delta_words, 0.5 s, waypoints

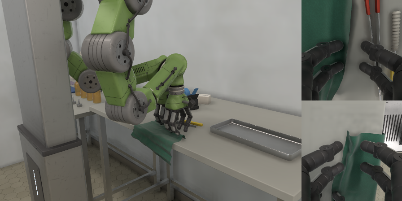R 93 405 1012, 3 100 3, -78 4 -62, 24, tips 19 -20 146, 18 20 146, -18 20 146, -18 -20 146. L 58 425 1158, 4 100 3, 79 -5 61, 24, tips 18 20 147, 18 -20 147, -18 -20 147, -18 20 147. Base. Camera 1321, -1 27 96, 100 4 0

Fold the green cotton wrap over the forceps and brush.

R right 1 down 3 tipaway 0 close 1t500500500i500500500m500500500r500500500 L left 1 down 2 tipaway 0 close 1t500500500i500500500m500498501r500500500 B500500500
